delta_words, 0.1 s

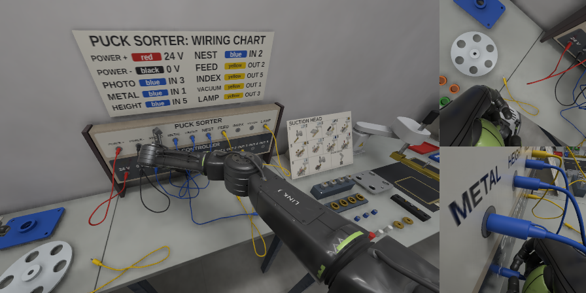R -159 477 512, -21 84 49, 96 9 26, 0, tips 15 36 106, 18 56 109, 7 45 62, -10 43 56, -22 42 51. L -379 282 137, 85 49 21, 53 -82 -23, 14, tips 17 -26 106, 17 -68 108, 7 -44 74, -10 -40 66, -21 -39 59. Base. Head -17 36. Camera 609, 0 59 81, 100 0 0

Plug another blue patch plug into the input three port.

R left 1 near 1 tipaway 0t505517490i504482487m500500500r500500500l500500500 L right 0 tipaway 0t500500499i500500500m500500500r500500499l500500500 B500500500
